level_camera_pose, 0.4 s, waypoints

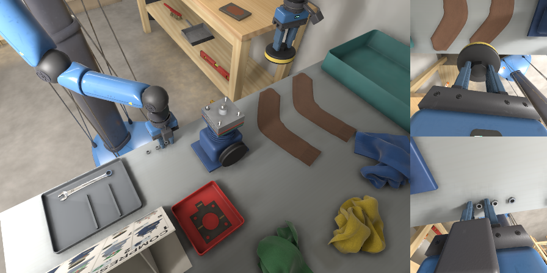R -142 715 472, 0 100 0, -85 0 -52, 26. L 264 482 717, 0 100 0, -93 0 -37, 36. Base. Camera 1589, 0 82 57, 100 0 0
R465679368500600500415500448026 L566620429500600500407500463036 B500500500

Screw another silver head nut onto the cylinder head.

R465679368500600500415500448000 L566620429500600500407500463000
